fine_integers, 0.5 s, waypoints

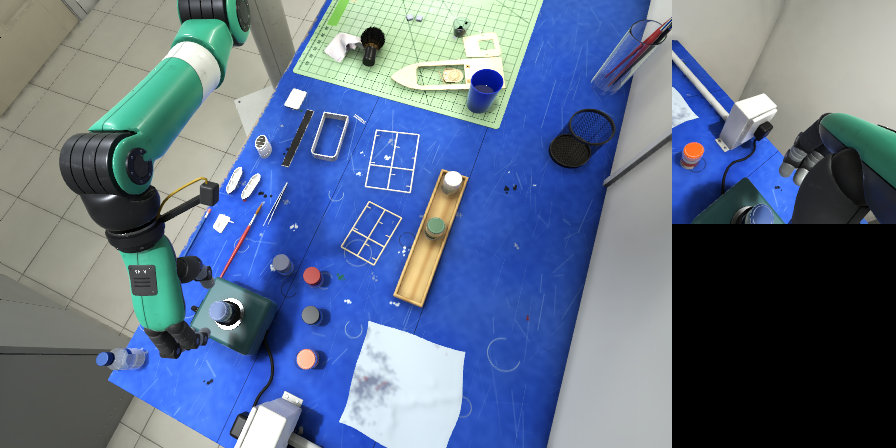R 730 -304 945, 0 0 -100, 91 -42 0, 61, tips 22 18 153, 30 99 154, 6 100 154. Camera 903 -72 1513, -36 3 -93, 36 93 -11
72998,-30371,94486,-26430,-16944,4,6089,2150,1828,15304,2975,9912,15426,616,10002,15436

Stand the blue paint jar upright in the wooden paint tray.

72878,-30167,90632,-26446,-16956,-16,5620,2103,2140,15320,2977,9636,15506,617,9712,15461
